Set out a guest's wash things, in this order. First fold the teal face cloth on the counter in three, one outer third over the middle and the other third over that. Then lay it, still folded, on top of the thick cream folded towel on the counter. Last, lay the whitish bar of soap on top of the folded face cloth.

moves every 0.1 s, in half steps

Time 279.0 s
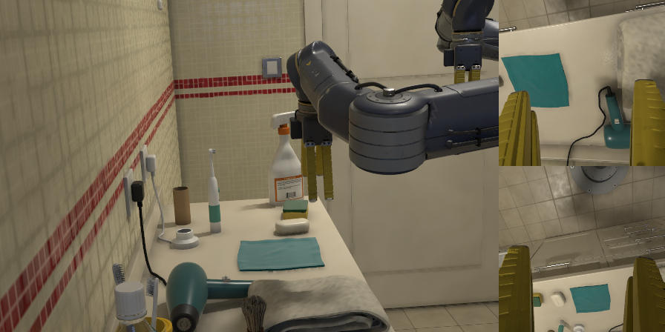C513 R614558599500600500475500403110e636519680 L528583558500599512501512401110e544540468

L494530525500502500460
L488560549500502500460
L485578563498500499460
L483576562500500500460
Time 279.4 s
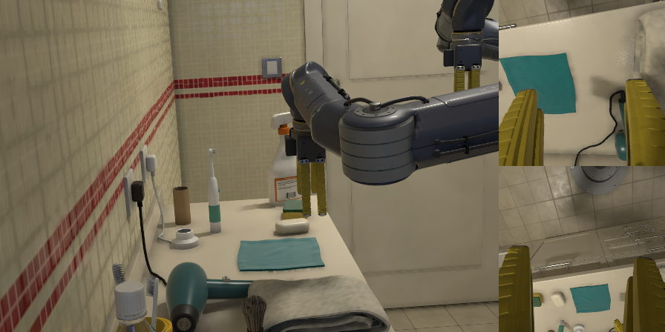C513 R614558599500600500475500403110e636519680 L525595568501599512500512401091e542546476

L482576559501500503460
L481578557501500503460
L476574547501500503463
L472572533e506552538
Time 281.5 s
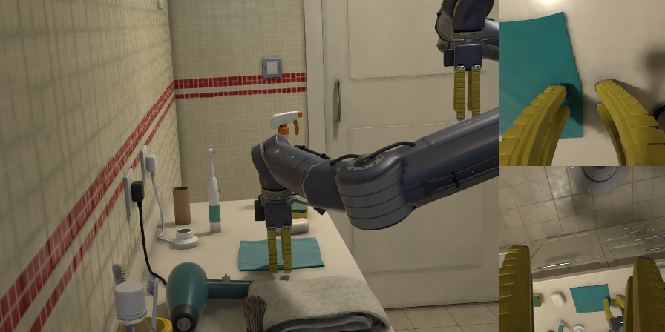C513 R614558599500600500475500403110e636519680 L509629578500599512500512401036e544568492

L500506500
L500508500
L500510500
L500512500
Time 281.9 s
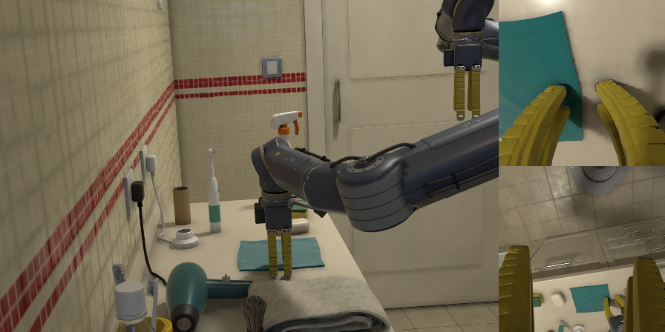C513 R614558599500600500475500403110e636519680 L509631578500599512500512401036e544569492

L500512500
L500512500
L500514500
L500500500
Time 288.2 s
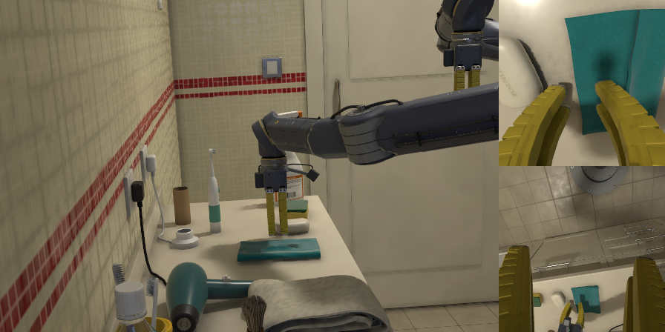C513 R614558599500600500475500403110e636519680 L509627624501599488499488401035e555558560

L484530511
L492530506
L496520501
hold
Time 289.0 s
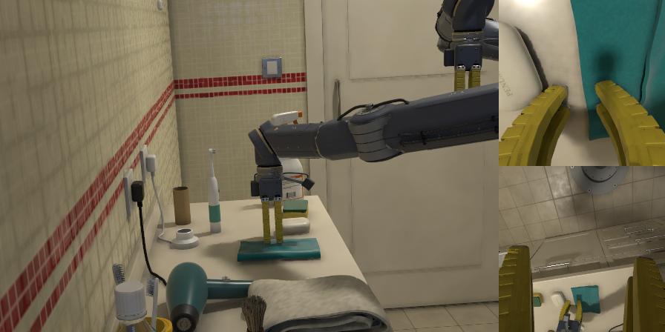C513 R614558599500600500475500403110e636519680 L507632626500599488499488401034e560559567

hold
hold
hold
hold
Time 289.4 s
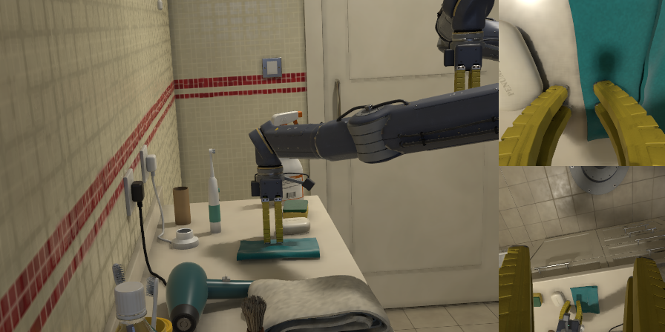C513 R614558599500600500475500403110e636519680 L507632626500599489499489401026e560559566

hold
hold
L501504498
L501508498
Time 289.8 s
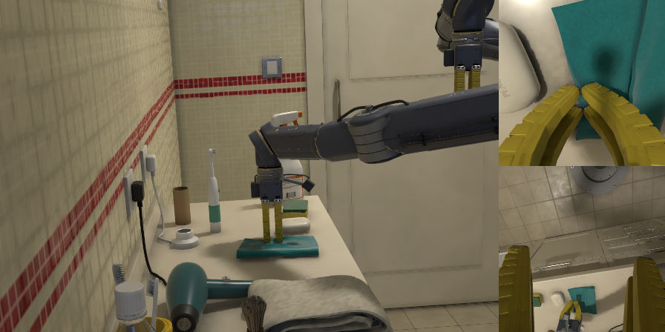C513 R614558599500600500475500403110e636519680 L507633626499599488499488401000e560559566

L501510498
L501512498
hold
hold
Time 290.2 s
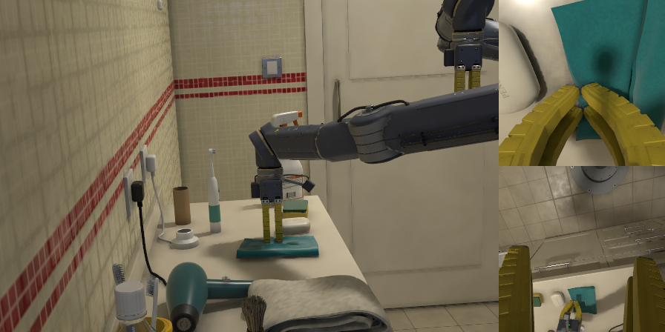C513 R614558599500600500475500403110e636519680 L507633626499599488499488401000e560559566

hold
L498488493511500499500
L499474485520498498500
L496468467528498497500
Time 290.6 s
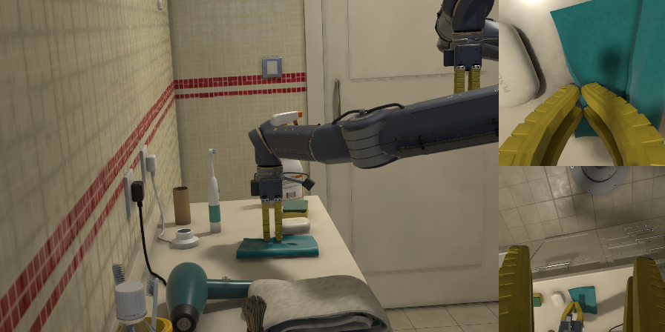C513 R614558599500600500475500403110e636519680 L506630624499600494499494400000e554560556

L501466465535500497500
L500468456539500498500
L500470449541500497500
L500480445541500497500
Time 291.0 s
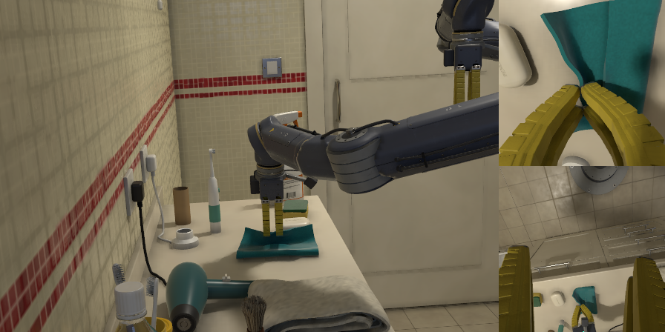C513 R614558599500600500475500403110e636519680 L507624616500598520499520402000e544565527

L498492442539500496500
L498506442535500497500
L499516447530500499500
L500526456523500499500
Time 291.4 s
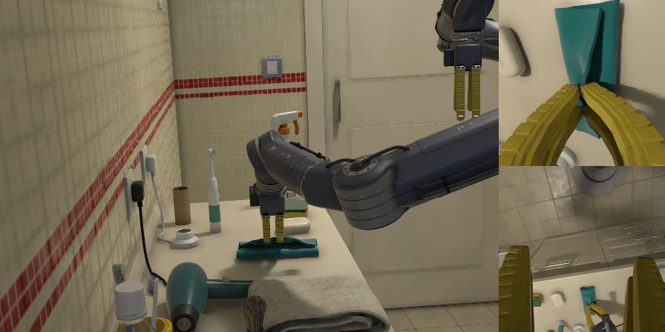C513 R614558599500600500475500403110e636519680 L506625604500590543500543410000e545573502

L500532462517500499516
L500524475511500499500
hold
hold
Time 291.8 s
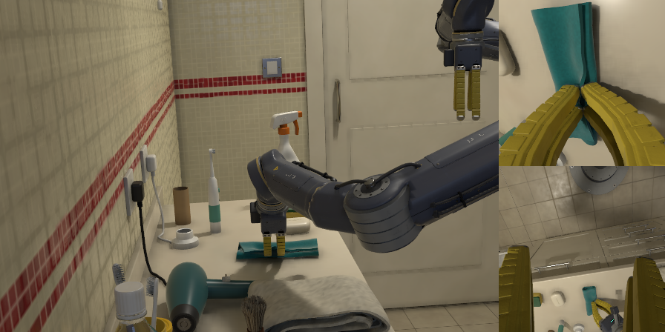C513 R614558599500600500475500403110e636519680 L506629599500586550500550414005e547577493

hold
hold
hold
L500494494
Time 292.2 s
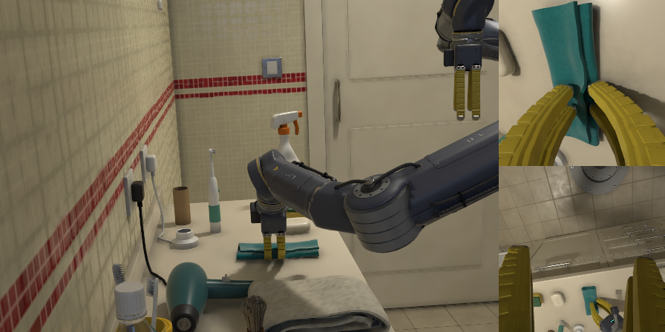C513 R614558599500600500475500403110e636519680 L506629599501587550500550413017e547577493

L501486485500500500540
L501476479500500500540
L500470481498500499540
L504472495487500500540
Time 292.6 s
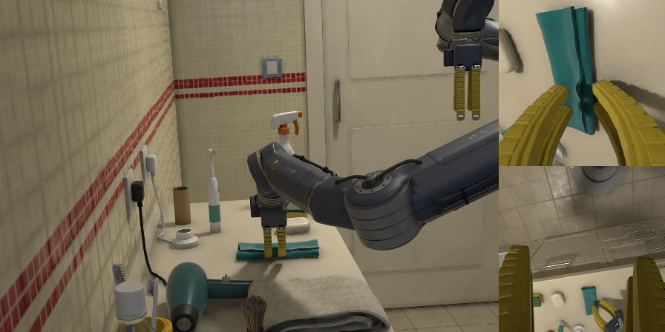C513 R614558599500600500475500403110e636519680 L507624595500587549500549413034e547575490

L509478510473502499540
L513484523465502499540
L512486527462500500530
L514488528464500500500
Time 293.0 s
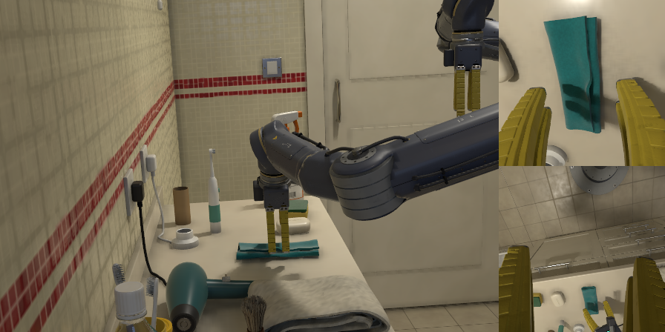C513 R614558599500600500475500403110e636519680 L509621600501596527499527404085e543567502

L514488528464500500500
L514490528462500500500
L512490527464500500500
L509492518474500502500
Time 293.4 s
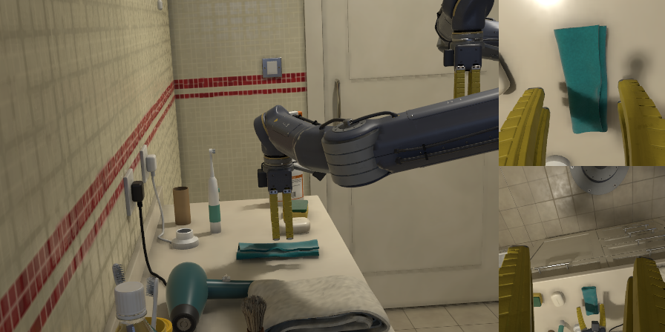C513 R614558599500600500475500403110e636519680 L512619605501600503499503400085e542559521

hold
hold
L500500500
hold
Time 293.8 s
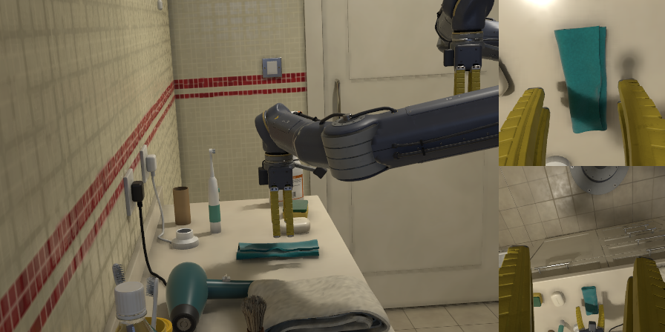C513 R614558599500600500475500403110e636519680 L512619605500600500500500400085e542557524

hold
L489520496500502500500
L479542495
L481552494
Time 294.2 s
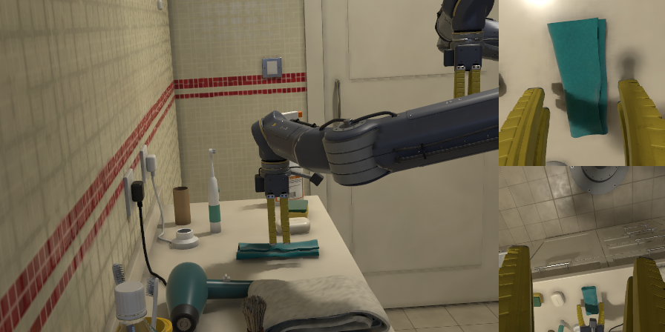C513 R614558599500600500475500403110e636519680 L509624605501600500499500400085e542559525

L489544496
L494538498
L498534499
L500522500
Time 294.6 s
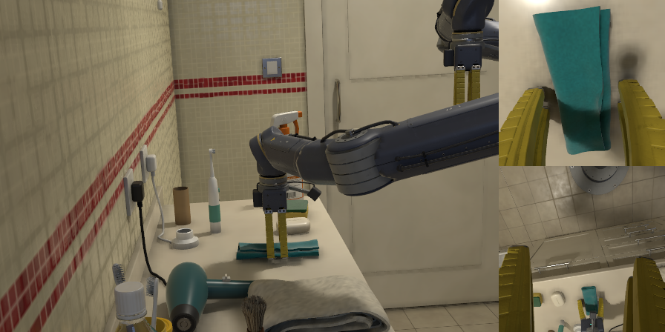C513 R614558599500600500475500403110e636519680 L508632604501600500499500400085e544564526

L500508500
hold
L500500500500500500460
L500500500500500500460
L500500500500500500460
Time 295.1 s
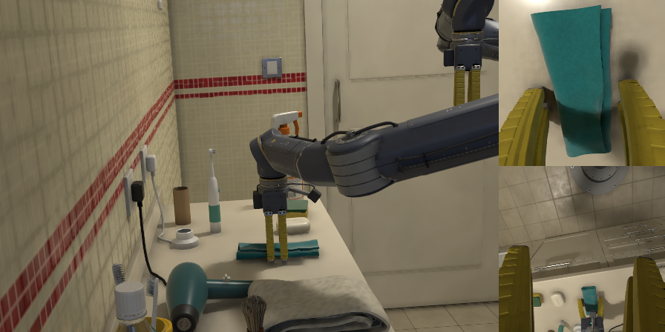C513 R614558599500600500475500403110e636519680 L508632604501600500499500400085e544565526

hold
L500500500500500500460
L500500500500500500490
L500500500500500500490
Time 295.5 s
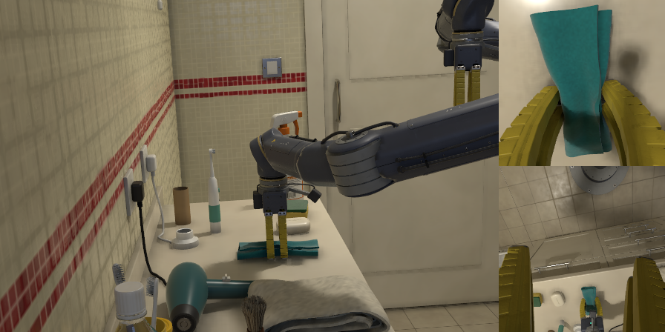C513 R614558599500600500475500403110e636519680 L508632604500600500499500400046e544565526

L500500500500500500490
L500500500500500500490
L500500500500500500490
L500500500500500500490
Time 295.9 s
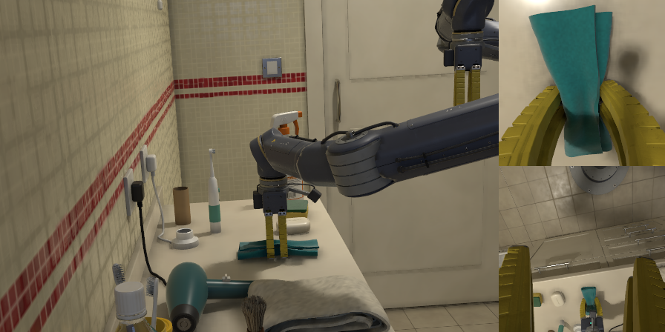C513 R614558599500600500475500403110e636519680 L508632604500600500499500400037e544565526

L500500500500500500490
L500500500500500500490
L500500500500500500490
L500500500500500500490
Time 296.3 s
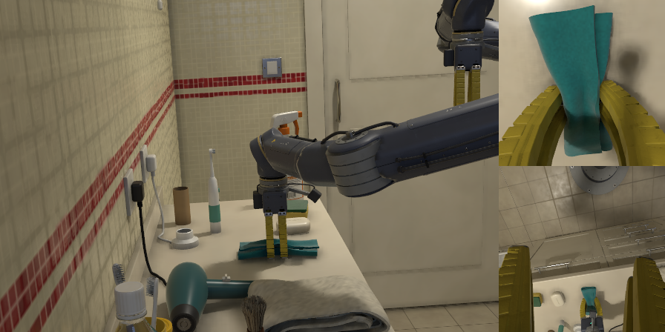C513 R614558599500600500475500403110e636519680 L508632604500600500499500400030e544565526

L500500500500500500490
L500500500500500500490
L500500500500500500490
L500500500500500500490
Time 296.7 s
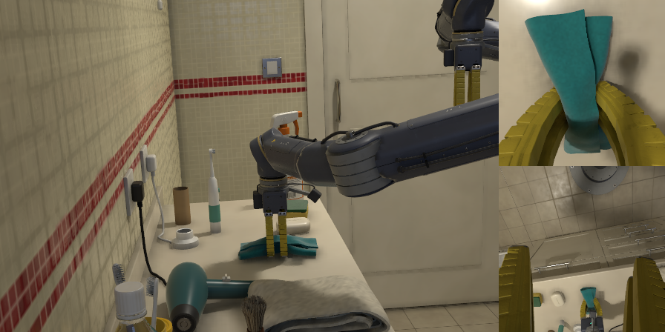C513 R614558599500600500475500403110e636519680 L508632604500600500499500400021e544565526

L500500500500500500490
L500500500500500500490
L500500500500500500490
L500500500500500500490
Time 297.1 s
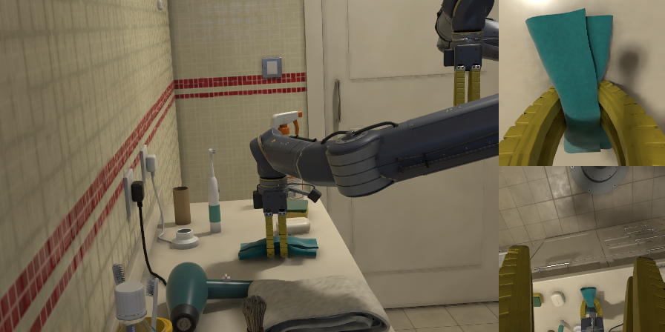C513 R614558599500600500475500403110e636519680 L508632604500600500499500400027e544565526

L500500500500500500490
L500500500500500500490
L500500500500500500491
L500500500500500500491
L500500500500500500491
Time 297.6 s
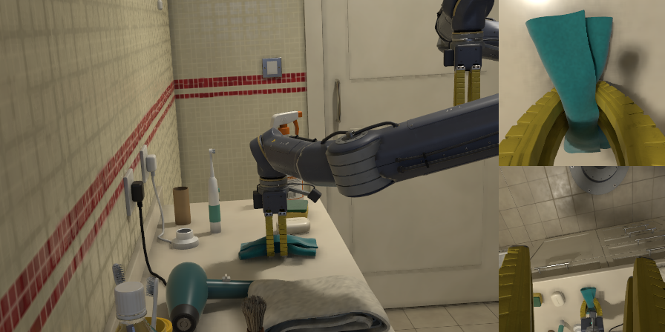C513 R614558599500600500475500403110e636519680 L508632604500600500499500400018e544565526

hold
L500500500500500500493
L500500500500500500494
L500500500500500500495
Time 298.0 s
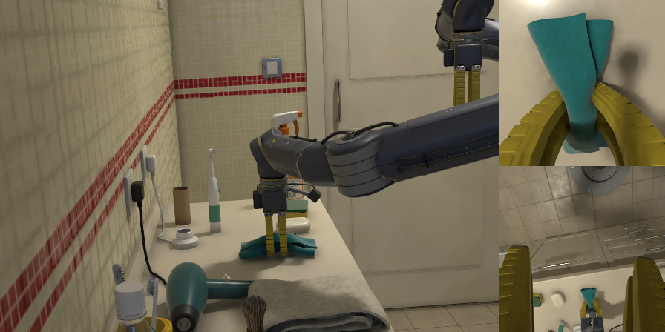C513 R614558599500600500475500403110e636519680 L508632604500600500499500400009e544565526

hold
hold
hold
L503462492
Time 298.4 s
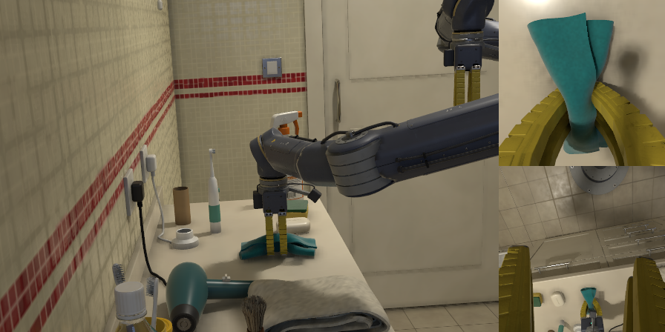C513 R614558599500600500475500403110e636519680 L508632604500600500499500400009e544565526

L503424484
L501402479
L504408476
L507416467498500499500
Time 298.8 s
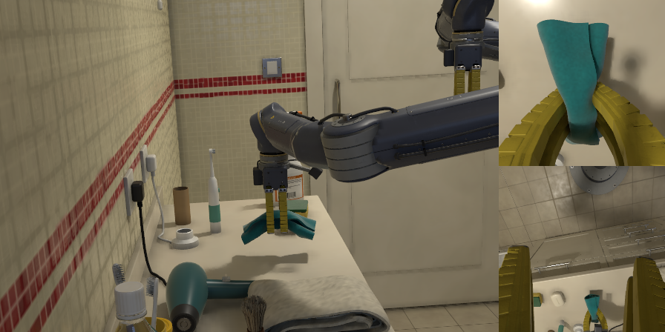C513 R614558599500600500475500403110e636519680 L509615600500600501499501400009e541555520

L512428451499500502500
L515450431500500506500
L521470414498500512500
L526484399499498515500
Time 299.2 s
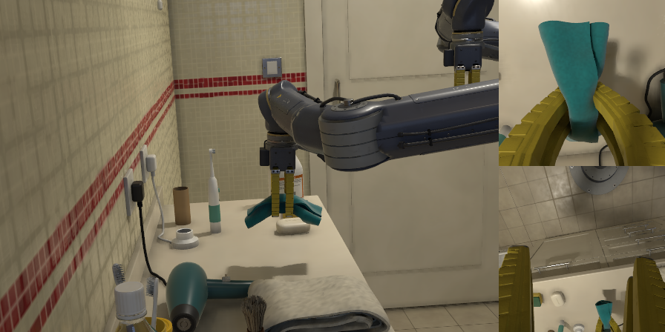C513 R614558599500600500475500403110e636519680 L512604587494600500499500400009e538548504

L530490392499498515500
L530494386499498515500
L530496386499500515500
L531496384499498515500
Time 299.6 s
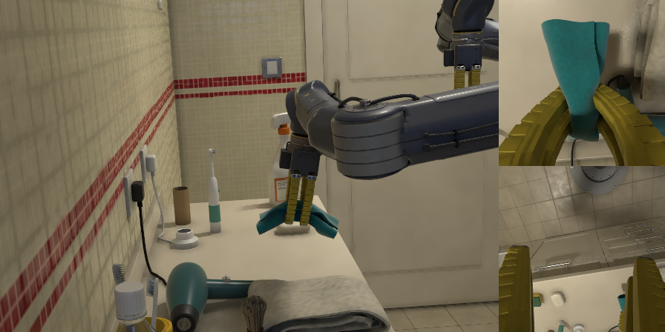C513 R614558599500600500475499403110e636519680 L518602565482598501500501400009e541546479

L531496384499498515500
L530496386497498514500
L530496386497498516500
L530494386499498516500
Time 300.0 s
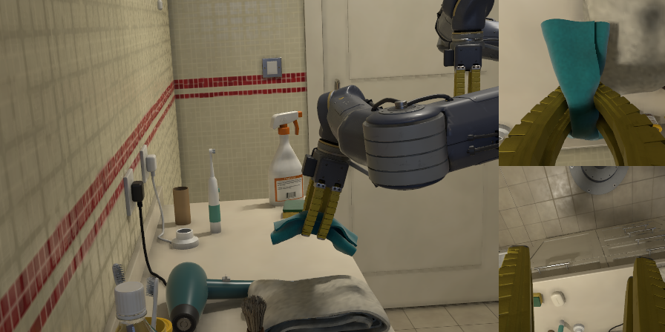C513 R614558599500600500475500403110e636519680 L525601541471596500501500400009e549544456

L528496391499500515500
L518510415499500510500
L505526442499498508500
L491540471499498502500
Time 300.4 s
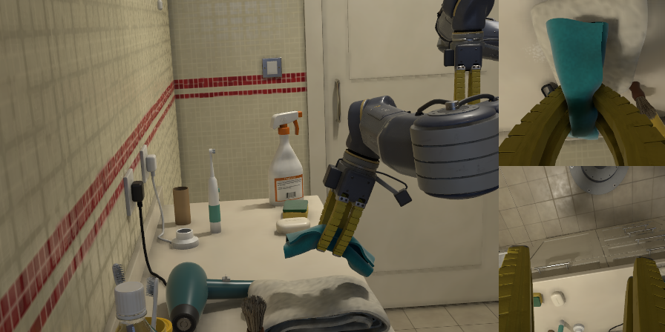C513 R614558599500600500475500403110e636519680 L529602525463593500501500400009e560543438

L480548489499500497500
L473548497501500492500
L473542499500500487500
L473538499500500487500
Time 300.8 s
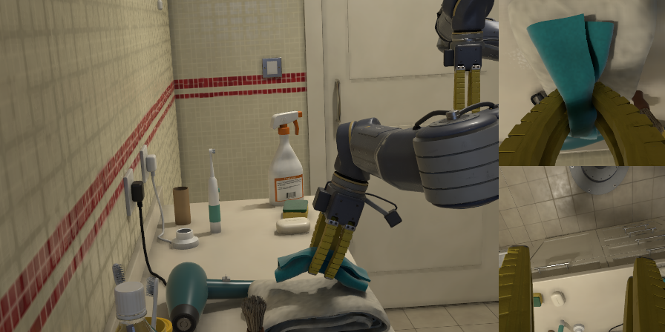C513 R614558599500600500475500403110e636519680 L524613522467595499502500400009e560545439

L474534502500500487540
L483522501501500492540
L494506500501500498540
L500500500500500500540
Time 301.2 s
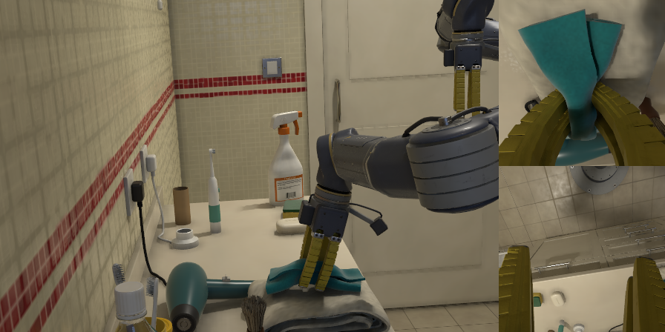C513 R614558599500600500475500403110e636519680 L520617522473596499501500400014e559547440

L500500500500500500540
L500500500500500500540
L500500500500500500540
L500500500500500500529
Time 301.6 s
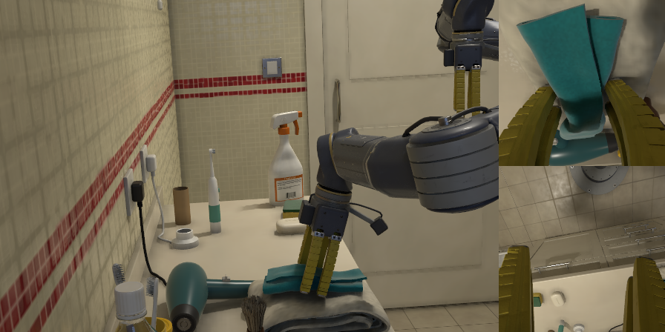C513 R614558599500600500475500403110e636519680 L520617522473596499501500400058e559547440

hold
L500500500
hold
hold
L502496501
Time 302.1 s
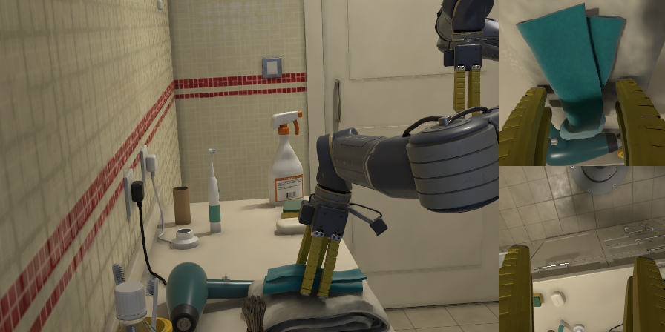C513 R614558599500600500475500403110e636519680 L520617522473596499501500400081e559547440

L511478499500500494500
L519456500500500487500
L523442499501500485500
L523444499501500485500
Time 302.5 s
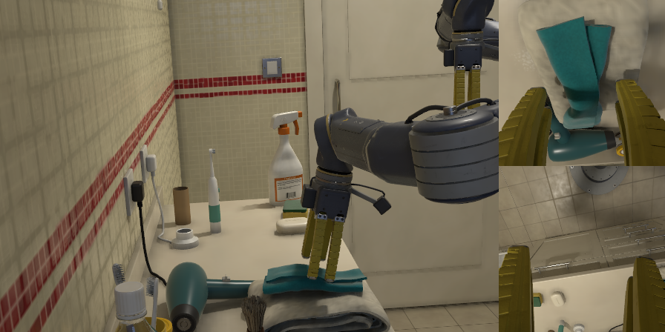C513 R614558599500600500475500403110e636519680 L524608522481598500501500400081e559544440

L515466501499500489500
L506488502
hold
hold
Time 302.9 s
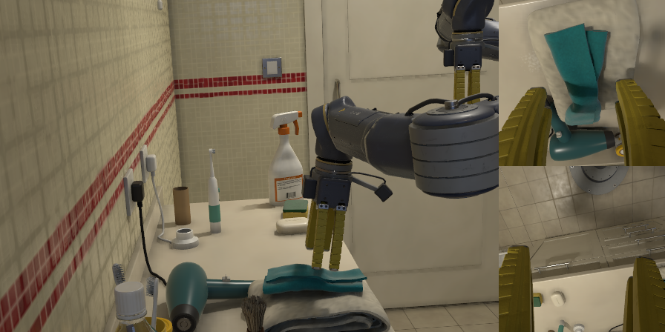C513 R614558599500600500475500403110e636519680 L525605522484599499501500400081e559542440

L499502546501498498503
L498502594501496496500
L496504623499496496500
L496502619499496496496
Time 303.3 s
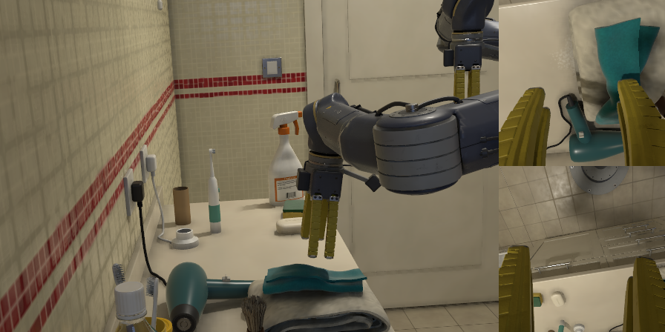C513 R614558599500600500475500403110e636519680 L525606541487599499504500400084e550545454

L497504615501496496500
L496502619501496496500
L498504618501496496500
L498502618501496496500
